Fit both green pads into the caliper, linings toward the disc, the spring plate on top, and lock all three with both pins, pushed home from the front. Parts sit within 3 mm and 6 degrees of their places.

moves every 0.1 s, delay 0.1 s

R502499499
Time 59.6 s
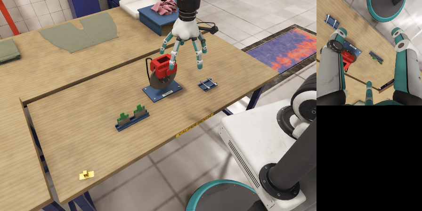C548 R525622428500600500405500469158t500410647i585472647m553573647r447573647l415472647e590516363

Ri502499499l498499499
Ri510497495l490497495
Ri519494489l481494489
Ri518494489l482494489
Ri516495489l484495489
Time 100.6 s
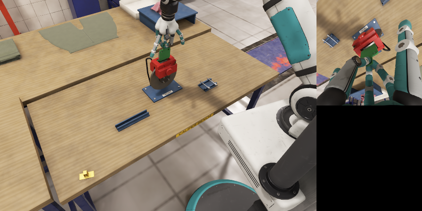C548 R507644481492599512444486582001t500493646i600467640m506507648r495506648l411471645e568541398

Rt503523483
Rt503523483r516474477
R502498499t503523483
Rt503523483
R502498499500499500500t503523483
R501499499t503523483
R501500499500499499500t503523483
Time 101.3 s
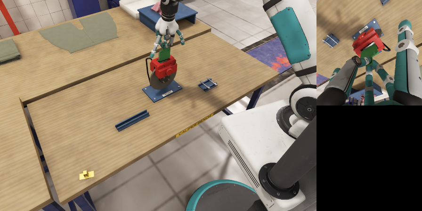C548 R508645481492599512444486581001t500493646i600467640m506507648r495506648l411471645e568541398

R501500499500499498500t503523483r515473476
R502501499t503523484
R502502499499500499500t503523484
R502503499t503523484
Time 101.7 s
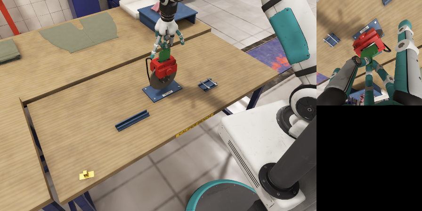C548 R507646481494599512442487581001t500493646i600467640m506507648r495506648l411471645e567542399

R502503499t503523483
R502503499t503523483
R502503499t503523483
R501503499t503523484
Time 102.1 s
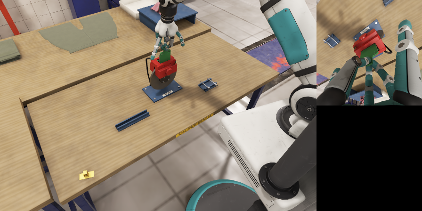C548 R508648481495599511442488581001t500493646i600467640m506507647r495506648l411471645e567543399

R501503499t503523484
R501502499t503523484
Rt503523484
R502499499t503523484
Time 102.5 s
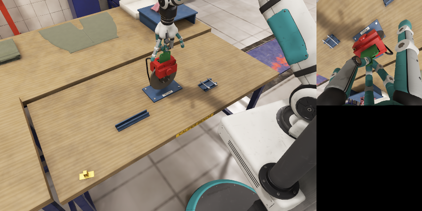C548 R508650481495599511442488581001t500493646i600467640m506507647r495506648l411471645e566544400

Rt503523484r515473476
Rt503523484
Rt503523484
Rt503523484
R501499499t503523484
R501500499499499500500t503523484m486484486
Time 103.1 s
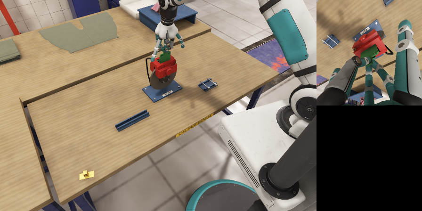C548 R508650481495599511442488581001t500492646i600467640m506507647r495506648l411471645e566544400

R502501499499499499500t503523484
R502501499499499499500t503523484
R501502498498500499500t503523484
R501503498498500499500t503523484r515472476
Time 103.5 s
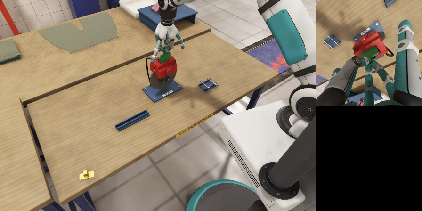C548 R508651481496599509441490580001t500492646i600467640m506507647r495506648l411471645e566545400

R502503499t503523484
R502502499t503523484
R502502499t502523484
R502503499t502523484
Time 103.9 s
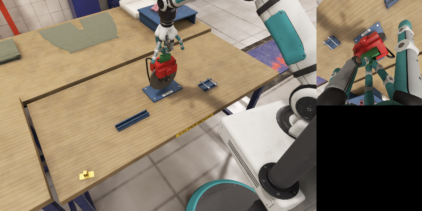C548 R508653481497600508441492580001t500492646i600467640m505507647r494506648l411471645e565546401

R502503499t502523484
R502503499t502523484
R501503499t502523484
R501503499t502523484
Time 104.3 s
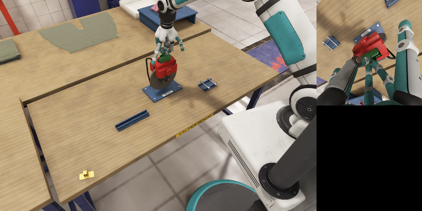C548 R508655481497600508441492580001t500492646i600467640m506507647r494506648l411471645e565547402

R501502499t502523484
R502501499t502523483r515472475
Rt502523483
Rt502523483
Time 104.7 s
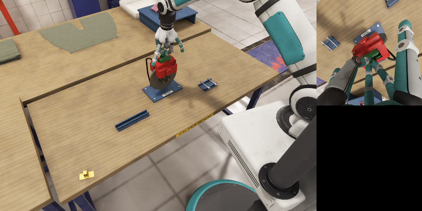C548 R508656481497600508441492580001t500492646i600467640m506507647r494506648l411471645e565548402

Rt502523484
Rt502523484m487484486
Rt502523484
R501500499t502523483
R501502499t502523483
R501504499t502523483
R502505499t502523483
R502505499t502523483
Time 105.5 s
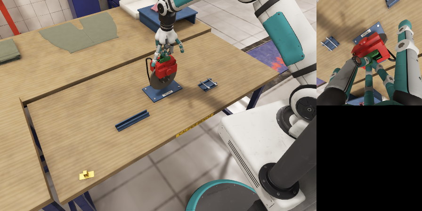C548 R508657481497600508441492580001t500492646i600467640m506507647r494506648l411471645e564548403

R502506499t502523484
R502506499t502523484
R501506499t502523484
R501504499t502523484
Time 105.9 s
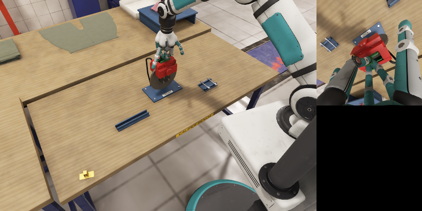C548 R508661481497600508441492580001t500492646i600467640m506507647r494506648l411471645e564549403

R501502499t502523484m487484487
R502500499t502523484
Rt502523484
Rt502523484r514472475
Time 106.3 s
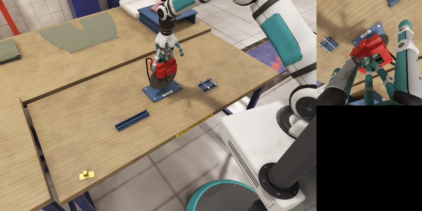C548 R508662481497600508441492580001t500492647i600467640m506507647r494506648l411471645e563550404

Rt502523484
Rt501518488m490488490r512479482
Rt500506496m497496497r504492495
Rt500499500m500501500r499500500
hold
R501499499m500500499r500500499
Rt500500499m500500499r500500499
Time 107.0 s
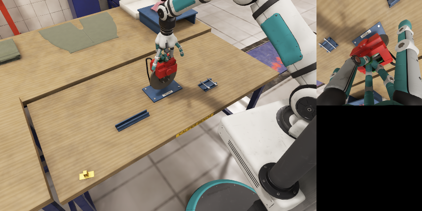C548 R508662481497600508441492580005t500490647i600467640m507509648r493508649l411471645e563550404

Rt500497499m501502499r499501499
Rt500493499i504499497m503504499r497506498l492497496
Rt500493500i507498495r496507498l487496492
Rt500497501i507498494r498505500l487496492
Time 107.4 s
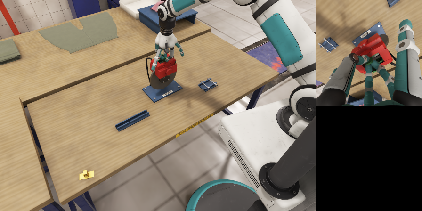C548 R508662481497600508441492580012t500485646i601467639m509511647r491511646l407470643e563550404

Ri507498494r500501501l487496491
Rt500501500i507498494
Ri506498495r501499500l493498495
Rm499500500l494498496
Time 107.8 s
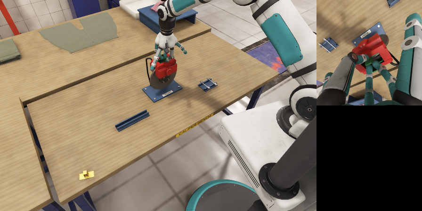C548 R508662481497600508441492580017t500484647i610464632m510513647r490513647l393465634e563550404

Rl495499496
R502498499
R502492499l499500499
R501485499l498499498
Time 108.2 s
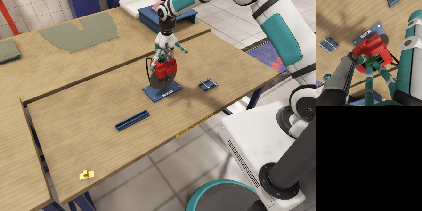C548 R508662480497600508441492580016t500484647i612463630m509513647r490513647l389464631e563550404

R501478499499499500500l497499497
R501475498498498499500l498499498
R500474498498494499500
R498476497498490499500
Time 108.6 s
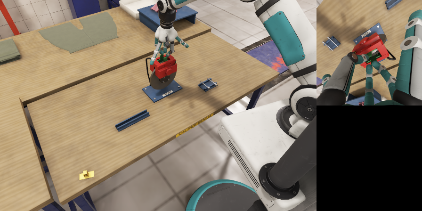C548 R508653480497600506439494579016t500484647i612463630m509513647r490513647l388464630e565547402

R498481496498487499500
R497486496498486499500
R497490497498486499500
R497493497498485499500
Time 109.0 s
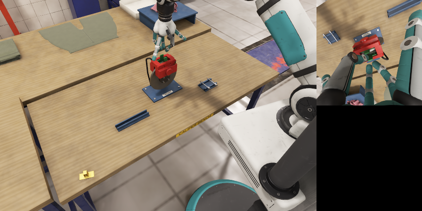C548 R506646479498600503425497566016t500484647i612463630m509513647r490513647l387463629e565546401

R497495497498485499500
R497496496499486499500
R498498497499489499500
R499498498499493499500
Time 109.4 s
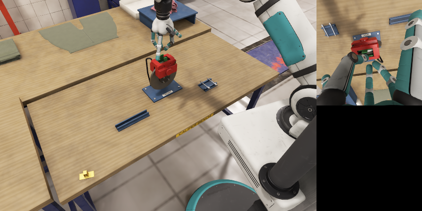C548 R504645478499600500413499549016t500484647i612463630m509513647r490513647l387463629e564547401

R500499499500497500500
hold
R501499499500500500500
hold
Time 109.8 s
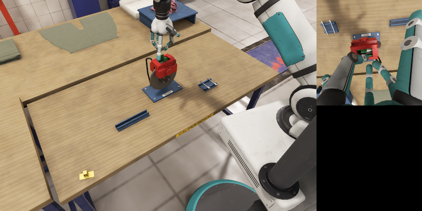C548 R504644478500600500411500545016t500484647i612463630m509513647r490513647l387463629e563548401

hold
B500501500
B500508500
B500522500
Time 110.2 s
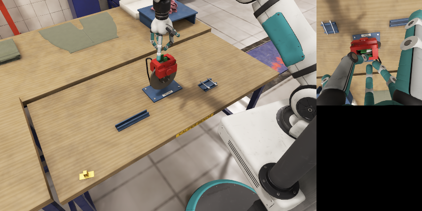C548 R504645477500600500411500545016t500484647i612463630m509513647r490513647l387463629e563548401

R499499498 B500536500
B500545500
B500547500
B500543500
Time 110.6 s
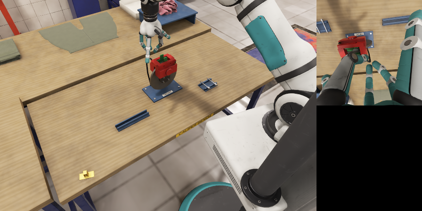C548 R489645472500600500411500545016t500484647i612463630m509513647r490513647l387463629e550548397

B500532500
B500517500
hold
hold
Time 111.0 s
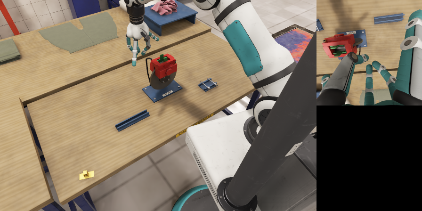C548 R477645469500600500411500545016t500484647i612463630m509513647r490513647l387463629e537548393

hold
hold
hold
hold
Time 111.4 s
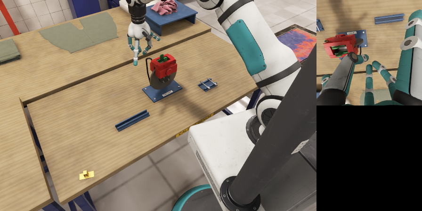C548 R478645469500600500411500545016t500484647i612463630m509513647r490513647l387463629e538548393

hold
hold
hold
hold
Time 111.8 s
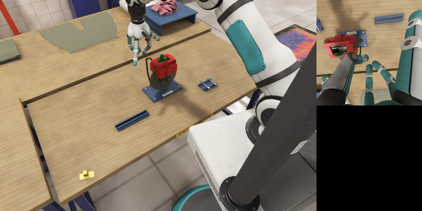C548 R478645469500600500411500545016t500484647i612463630m509513647r490513647l387463629e537548393

R494500489500498500500t500498500m501501500r499501500
R486501477500497500500t500494500m503504500r497504500
R479503465500495500500t500492500m505506500r495506500
R476505459500494500500r496505500
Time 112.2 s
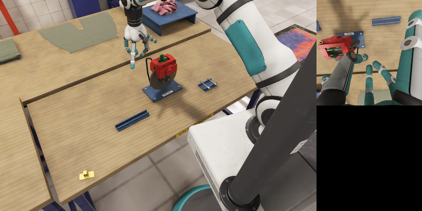C548 R474645463500600500409500543022t500480647i612463630m511515647r489515647l387463629e536547391

R475506457500493500500
R475507457500493500500
R474507457500493501500
R475508457500493501500
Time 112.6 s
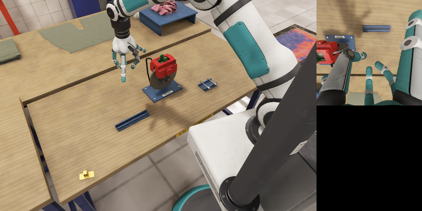C548 R463649445501600500406501533032t500476647i612463630m514519647r486519647l387463629e532543383

R476510456500493500500
R476511456499493500500
R476512456499493500500
R477513457500493501500
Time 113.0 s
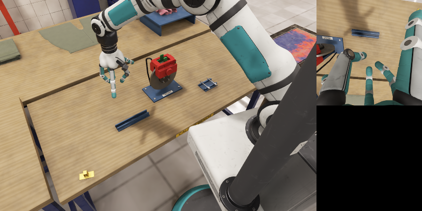C548 R451653426501600500403501523032t500476647i612463630m514519647r486519647l387463629e527543376

R477513456500493501500
R478512455500492500500
R479513455500492500500
R480514455499492501500
